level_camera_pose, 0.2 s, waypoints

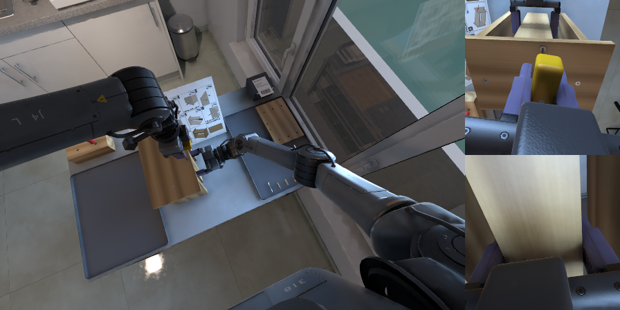R -183 768 216, -93 0 -36, -36 0 93, 74. L -158 559 209, 1 100 -1, 22 -1 -97, 26. Base. Camera 964, 0 94 33, 100 0 0
R454692304407500464464500593074 L461640302501600499522499403026 B500500500

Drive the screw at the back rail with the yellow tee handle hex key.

R454692304408500461461500592064 L461641302500600500491500400000 B501500500
